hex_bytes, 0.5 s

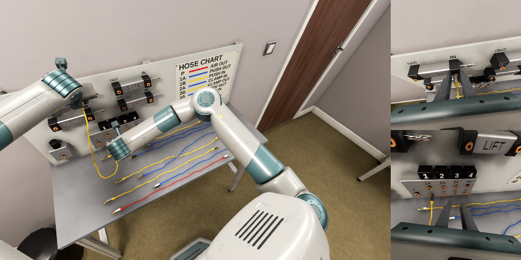R -278 714 539, -19 70 68, 96 0 27, 27. L -419 487 546, -36 71 61, 86 0 51, 27. Base. Camera 868, 5 75 65, 100 -6 0

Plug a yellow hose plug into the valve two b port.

804B2D90F6BD7FA93DC327A188C5C88148167EBBB3800800800
